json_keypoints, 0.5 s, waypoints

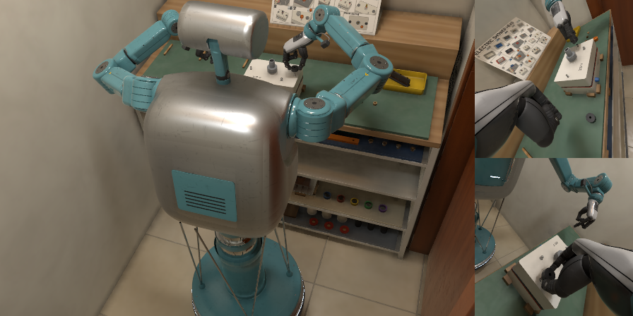R 532 -76 956, 0 0 -100, -17 99 0, 11, tips 16 28 124, 15 65 125, 6 45 62. L 497 235 964, 0 0 -100, -74 67 0, 0, tips 21 -44 80, 17 -48 125, 7 -43 75. Base. Camera -765 -413 1984, 60 29 -74, 32 -94 -10
{"right": {"points": [532.5, -75.9, 1076.0, 534.7, -91.7, 956.1, 529.3, -60.7, 956.0], "thumb": [15.5, 28.4, 124.2], "index": [15.4, 64.8, 125.1], "middle": [6.4, 44.9, 62.4]}, "left": {"points": [497.0, 234.7, 1084.3, 489.4, 241.3, 964.3, 504.3, 227.9, 964.3], "thumb": [21.1, -44.1, 80.3], "index": [17.1, -48.3, 124.7], "middle": [6.6, -43.1, 74.6]}, "base": [0.0, 0.0, 0.000]}

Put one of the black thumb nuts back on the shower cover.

{"right": {"points": [531.8, -75.6, 1067.4, 532.9, -84.7, 947.4, 529.5, -64.9, 947.5], "thumb": [16.3, 43.2, 120.1], "index": [17.4, 51.1, 121.2], "middle": [6.5, 45.0, 62.3]}, "left": {"points": [496.9, 235.2, 1084.3, 489.4, 241.0, 964.3, 504.4, 227.8, 964.4], "thumb": [20.6, -44.6, 79.9], "index": [16.8, -48.3, 124.3], "middle": [6.6, -43.1, 74.5]}}
